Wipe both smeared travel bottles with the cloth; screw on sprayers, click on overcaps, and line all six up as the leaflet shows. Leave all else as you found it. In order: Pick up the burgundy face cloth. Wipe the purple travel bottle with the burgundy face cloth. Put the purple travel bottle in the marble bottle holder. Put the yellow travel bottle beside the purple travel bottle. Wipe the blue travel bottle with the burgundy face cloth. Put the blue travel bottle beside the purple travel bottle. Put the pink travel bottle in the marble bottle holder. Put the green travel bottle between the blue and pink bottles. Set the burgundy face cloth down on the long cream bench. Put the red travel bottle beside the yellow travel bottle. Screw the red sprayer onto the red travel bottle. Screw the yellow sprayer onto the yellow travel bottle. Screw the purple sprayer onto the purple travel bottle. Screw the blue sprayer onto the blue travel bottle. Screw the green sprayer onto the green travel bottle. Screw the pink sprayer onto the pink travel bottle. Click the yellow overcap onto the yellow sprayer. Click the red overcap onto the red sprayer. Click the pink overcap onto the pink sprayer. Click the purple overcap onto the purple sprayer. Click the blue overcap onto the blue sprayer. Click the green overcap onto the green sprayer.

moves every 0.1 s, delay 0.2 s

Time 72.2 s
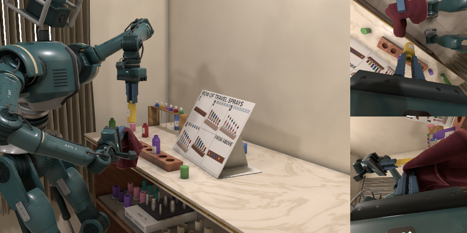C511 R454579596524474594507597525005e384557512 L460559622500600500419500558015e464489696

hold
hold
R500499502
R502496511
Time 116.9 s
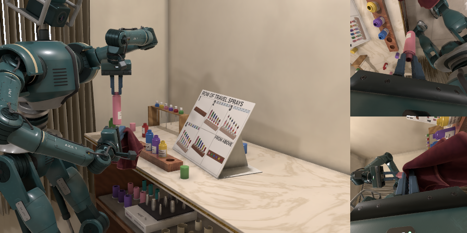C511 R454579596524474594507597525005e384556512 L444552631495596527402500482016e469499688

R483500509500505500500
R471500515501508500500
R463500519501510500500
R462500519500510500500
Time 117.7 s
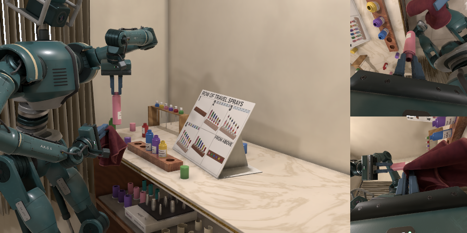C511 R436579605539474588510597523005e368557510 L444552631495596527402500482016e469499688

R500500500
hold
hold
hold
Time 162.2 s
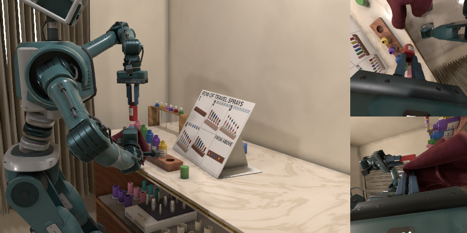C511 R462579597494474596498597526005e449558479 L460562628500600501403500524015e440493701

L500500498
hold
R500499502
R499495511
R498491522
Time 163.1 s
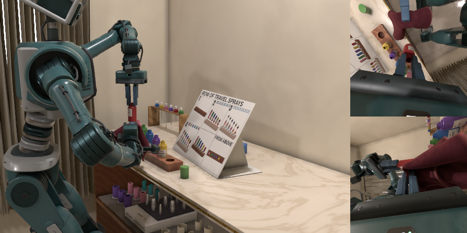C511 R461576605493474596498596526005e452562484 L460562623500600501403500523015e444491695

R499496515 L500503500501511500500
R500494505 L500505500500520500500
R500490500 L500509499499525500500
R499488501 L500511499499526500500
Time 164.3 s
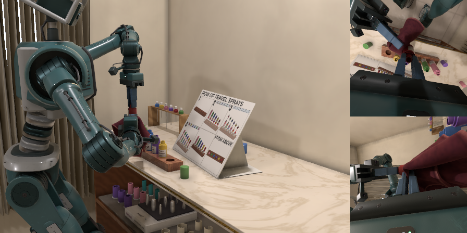C511 R460573617494474596498596526005e456569491 L460563624501600502449499586015e446496696

R500490501 L500509499500526500500
R500488501 L500511499500526500500
R500492500 L500508499500526500500
L500502500499526500500
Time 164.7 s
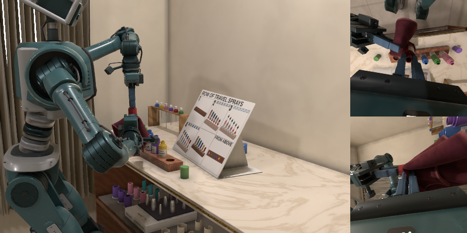C511 R460572617493474596498597526005e456569491 L460564624501600501485499599015e447500697

R500504501 L500495500499526500500
R500510501 L500490500500526499500e498498502
R500511500 L500490499500525499500e498496501
R500508500 L500492499500526499500
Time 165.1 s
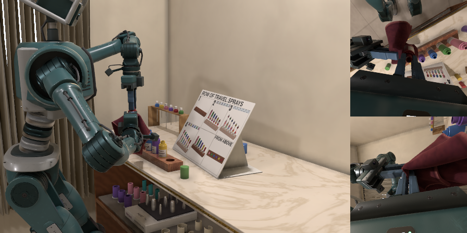C511 R460570617493474596498597526005e456568491 L460565624501600500523499597015e448503698

R500502501 L501498500499526500500
R500496501 L501504500499525500500
R500490501 L500509499499526500500
R500488501 L500511499500526500500
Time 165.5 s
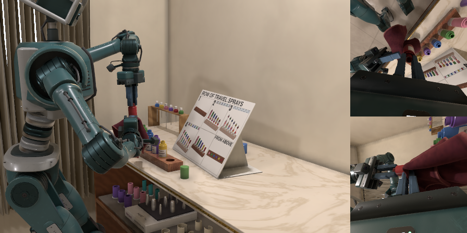C511 R460573617493474596498597526005e455569491 L460563624502600500557499582015e447503698

R500491500 L500508499500526500500
R500497500 L500503499500526499500
R500504501 L500495499499526499500e499500501
R500510501 L500490500500526500500e498495501
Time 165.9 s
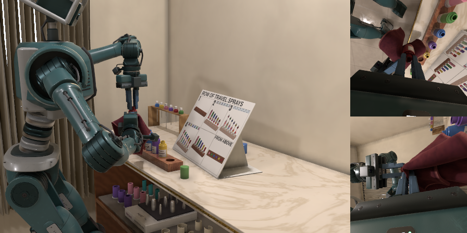C511 R460570617493474596498597526005e456568491 L460566624501600500583500556015e449507698

R500511501 L501489500500526500500
R500507501 L500493499499525500500
R500501501 L500498499499526500500
R500496501 L500504499499526499500
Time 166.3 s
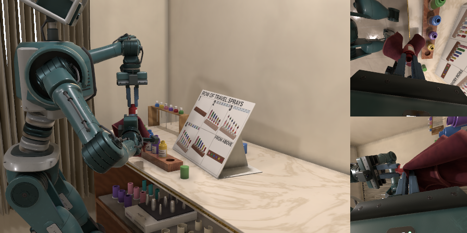C511 R460573617493474596498596526005e455569491 L460563624501600499598499521015e448507699

R500491500 L500509499500526499500
R500488500 L500512499500526500500
R500491500 L500509499500526500500
R500497501 L500502499499526500500
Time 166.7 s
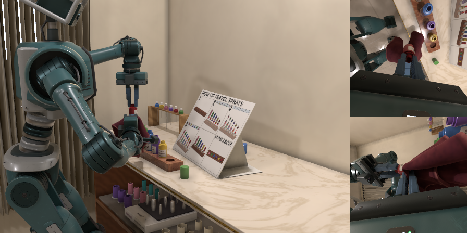C511 R460572617494474596498597526005e455569491 L460564624501600499599499484015e449510699

R500505501 L500494499499526499500e499498500
R500510501e501501502 L500490500500526499500
R500511500e501501502 L500489499500526499500
R500507501e501501502 L500492499499525500500
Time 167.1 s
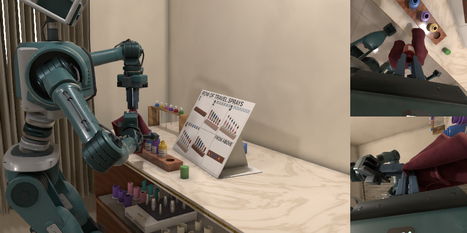C511 R460570617493474596498597526005e456568491 L460566624500600499585500448015e450512699

R500503501 L500498499499525500500
R500497501 L500504499499525500500
R500491501 L500509499500526500500
R500488501 L501511499500526500500
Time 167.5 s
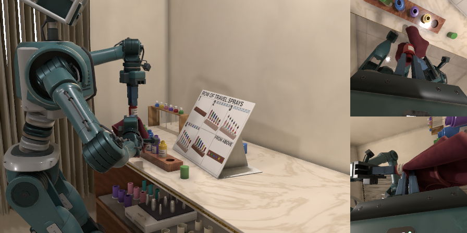C511 R460573617493474596498596526005e456569491 L460563624499600499561500420015e450512699

R499491500 L500508499499526499500
R500497500 L500503499499526499500
R500504501 L500495499499526500500
R500510501 L500490499500526500500
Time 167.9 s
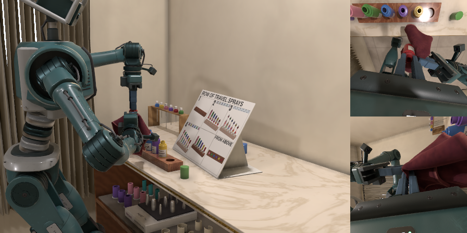C511 R460570617494474596498597526005e456567491 L460566623498600500526500404015e451516698

R500511501 L500489499500526500500e501495497
R500508501 L500492499499525499500e500497498
R499502501 L500498499499525499500e500501500
R499497501 L499504499499526500500
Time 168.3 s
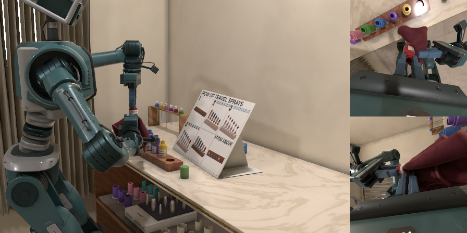C511 R460573617493474596498596526005e456569491 L460563624498600501489500401015e451516697

R500491501 L499509498499526500500
R500488501 L500511498499526500500
R500490501 L500509499499526500500
R500497501 L500503499499526500500
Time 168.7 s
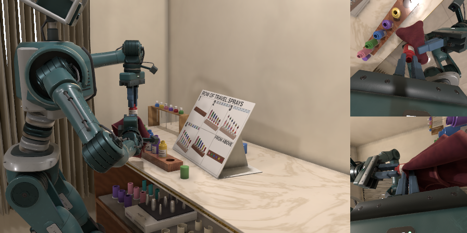C511 R460572617494474596498597526005e456568491 L460564624498600501454500411015e452518697

R500504501 L500495499499526499500
R500510501 L500490499499526499500
R500511501 L499489499499526500500e500495499
R499508502 L500492499500524500500e500494500
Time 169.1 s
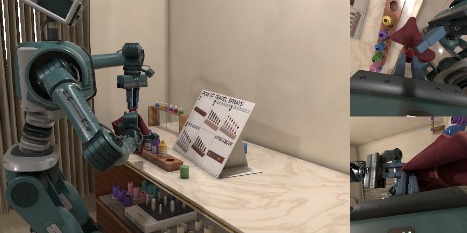C511 R460570617493474596498597526005e456568491 L460566624498600502424500435015e452520697

R499505502 L500495499499515500500e500498499
R500502501 L500498499
L500499499499501500500
hold
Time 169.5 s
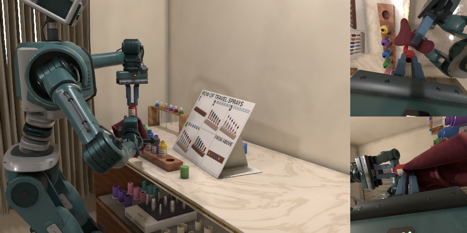C511 R460574617493474596498596526005e456569491 L460562623499600502407500462015e453519696

hold
hold
hold
hold
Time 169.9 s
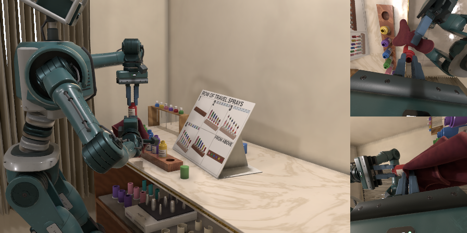C511 R460574617493474596498597526005e456569491 L460562623499600502407499463015e453519696

hold
hold
hold
hold
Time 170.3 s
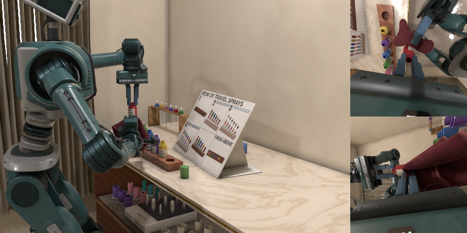C511 R460574617493474596498597526005e456569491 L460562623499600502407500463015e453519696

hold
hold
R510499486493501499500 L507490498499497500500
R521497469485502497500 L515481496499490500500
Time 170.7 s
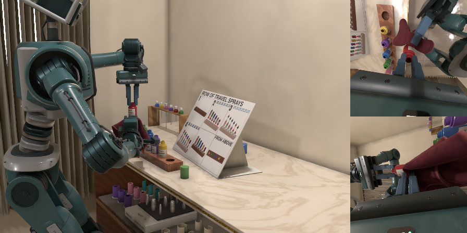C511 R460574617493474596498597526005e456569491 L460562623499600502407500463015e453519696

R529494454479502496500 L519483496500474500500
R533494448476501496500e491427462 L518492497501459500500
R535494447474501495500e480435467 L517496498500452500500
R534495449475501495500e475451476 L516498497500453500500
